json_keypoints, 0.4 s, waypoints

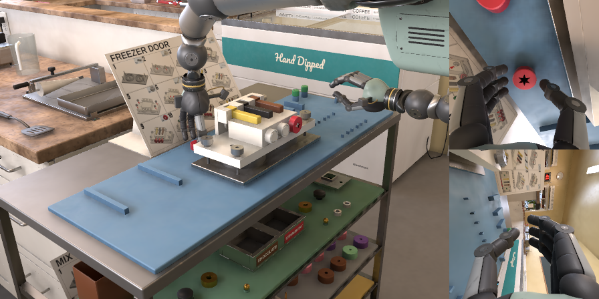R 420 -284 130, 100 0 0, 0 0 100, 15, tips 0 -17 145, 23 15 147, 0 16 147, -23 14 146. L 650 67 39, 4 -3 -100, -86 50 -5, 54, tips 0 37 145, 23 -36 146, 0 -35 146, -23 -36 146. Base. Camera -231 930 566, 61 -67 -42, -75 -66 -4
{"right": {"points": [300.4, -284.0, 129.8, 420.3, -283.8, 112.2, 420.4, -283.9, 146.9], "thumb": [0.0, -16.9, 144.7], "index": [23.0, 14.5, 146.7], "middle": [0.0, 15.5, 146.9], "ring": [-23.0, 14.4, 146.3]}, "left": {"points": [644.7, 70.3, 159.1, 617.8, 85.8, 37.4, 681.9, 48.5, 41.1], "thumb": [0.0, 36.6, 144.7], "index": [23.0, -35.7, 146.3], "middle": [0.0, -35.4, 146.4], "ring": [-23.0, -35.6, 146.5]}, "base": [0.0, 0.0, 0.000]}

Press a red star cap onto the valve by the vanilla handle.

{"right": {"points": [300.2, -284.1, 129.8, 420.2, -283.9, 112.2, 420.2, -284.0, 147.1], "thumb": [0.0, -16.8, 145.4], "index": [23.0, 14.9, 146.8], "ring": [-23.0, 14.8, 146.4]}, "left": {"points": [643.6, 69.0, 149.2, 617.6, 84.8, 27.2, 682.3, 47.3, 31.6], "thumb": [0.0, 37.0, 144.7], "index": [23.0, -36.0, 146.5], "middle": [0.0, -35.5, 146.1], "ring": [-23.0, -36.0, 146.5]}}
